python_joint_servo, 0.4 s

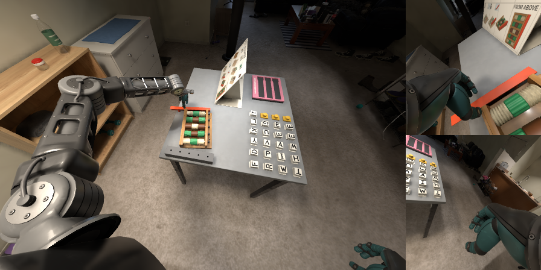R joints 8 50 -3 132 35 -93 40, 464 -324 181, 0 0 -100, 99 -16 0, 31, tips 15 24 124, 24 70 125, 6 70 125, -10 40 66. L joints 88 71 -111 77 66 -51 63, 570 588 68, -9 -9 -99, -73 -67 13, 34, tips 15 -23 124, 24 -71 125, 6 -71 125, -10 -41 66. Torso joints 375. Base. Head 46 57. Camera 208 50 695, 38 39 -84, 72 -70 0
right.servo_j([0.131, 0.878, -0.056, 2.311, 0.617, -1.616, 0.706])
right.gripper.move(0.031)
right.move_thumb(0.015, 0.024, 0.124)
right.move_index(0.024, 0.070, 0.125)
right.move_middle(0.006, 0.070, 0.125)
right.move_ring(-0.010, 0.040, 0.066)
left.servo_j([1.543, 1.236, -1.935, 1.345, 1.157, -0.887, 1.100])
left.gripper.move(0.034)
left.move_thumb(0.015, -0.023, 0.124)
left.move_index(0.024, -0.071, 0.125)
left.move_middle(0.006, -0.071, 0.125)
left.move_ring(-0.010, -0.041, 0.066)
torso.move(0.375)
base.move(0.000, 0.000, 0.000)
head.move(0.799, 1.001)

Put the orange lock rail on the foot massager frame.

right.servo_j([0.132, 0.878, -0.057, 2.311, 0.617, -1.616, 0.707])
right.move_index(0.023, 0.070, 0.125)
right.move_ring(-0.010, 0.040, 0.065)
left.servo_j([1.501, 1.261, -1.947, 1.361, 1.085, -0.823, 1.156])
left.gripper.move(0.035)
left.move_index(0.023, -0.071, 0.125)
